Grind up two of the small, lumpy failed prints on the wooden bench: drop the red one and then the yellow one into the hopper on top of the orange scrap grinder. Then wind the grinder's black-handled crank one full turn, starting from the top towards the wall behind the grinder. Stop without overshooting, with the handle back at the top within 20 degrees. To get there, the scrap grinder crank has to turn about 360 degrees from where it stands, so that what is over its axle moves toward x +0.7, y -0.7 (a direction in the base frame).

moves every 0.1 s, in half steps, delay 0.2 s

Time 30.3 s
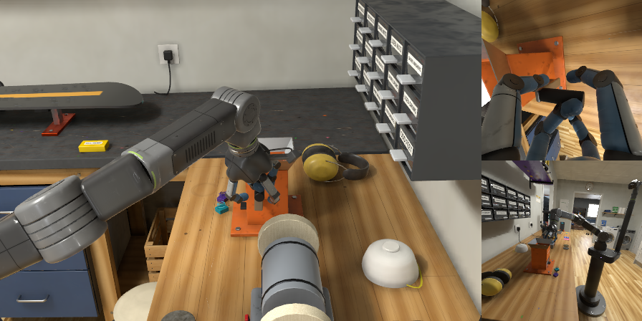C526 R502643494514592535422532447047t500462646i535487643m488525640r521500604e431599406

Rr497502501
Rm500503500
R497492493
R493466483r499499501
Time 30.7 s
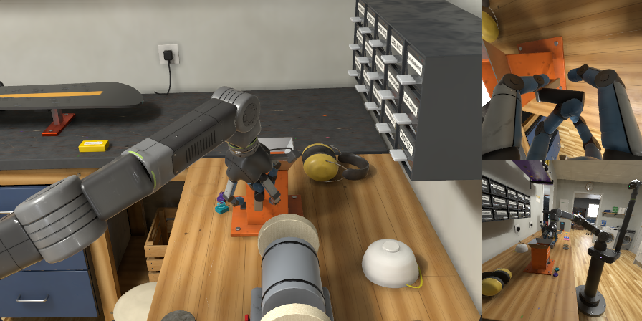C526 R502643494514592535422532447059t500462647i537487644m488537642r520501604e431599406

R485436473i500502500m501500501r500498501
R477410467t500501500i500507502m506500503r501498500e474458485
R469398464i500510502m509499503
R463392462i500509502m509499503r501500499
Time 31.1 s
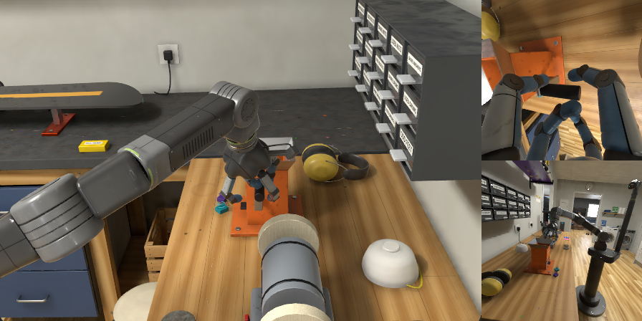C526 R501640492514593535422532446061t500462647i537487644m488538642r518501604e430597404

R460396460i500506501m506499502
R456406465i500504501
R464430475
R478460487m501499500
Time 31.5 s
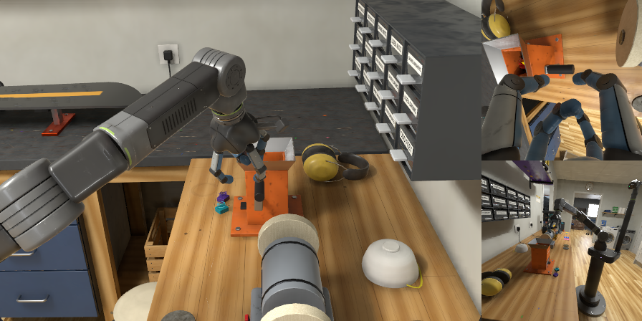C526 R495620485514592535422532447060t500463646i537497646m498538646r519500604e425589400

hold
hold
hold
hold
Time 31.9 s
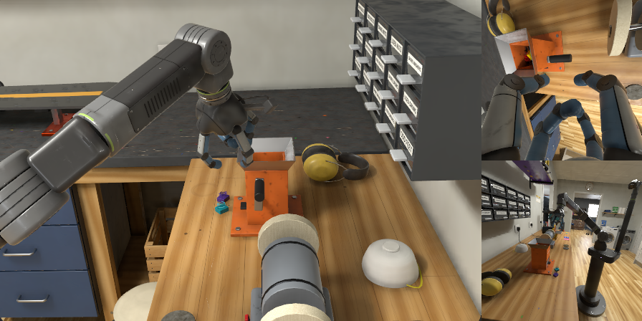C526 R491611481514593535422532447059t500463646i537500647m499537646r519500604e421586399

hold
hold
hold
hold
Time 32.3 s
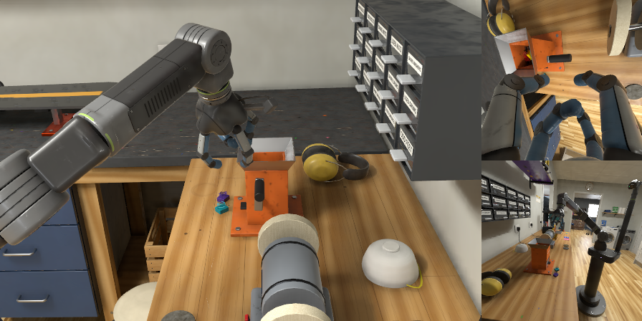C526 R491611481514593535422532446059t500463646i537500647m500537646r519500604e421586399

hold
hold
hold
hold
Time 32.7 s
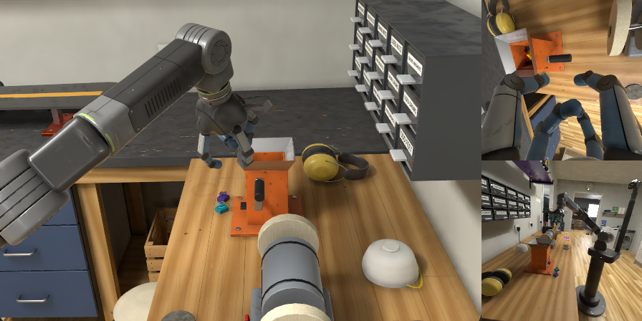C526 R491611481514593535422532446059t500463646i537500647m500537646r519500604e421586399

done
